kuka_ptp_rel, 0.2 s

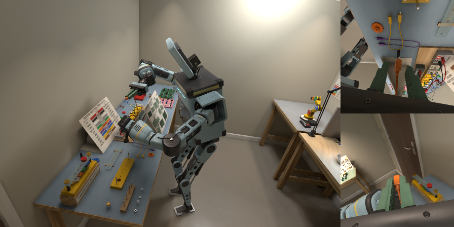R joints 126 16 -90 108 39 -49 -97, 507 134 520, 69 68 -26, 68 -73 -11, 11. L joints 85 34 -71 87 105 -86 -78, 469 101 213, -31 -48 -82, 80 -60 5, 32. Torso joints 478. Base. Camera 570 1153 995, -26 -83 -49, -96 26 8

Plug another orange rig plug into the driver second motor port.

R: GRIP(0.0)
L: PTP_REL {A1 -0.73, A2 -1.16, A3 -0.30, A4 -0.70, A5 -0.41, A6 0.20, A7 -1.56}
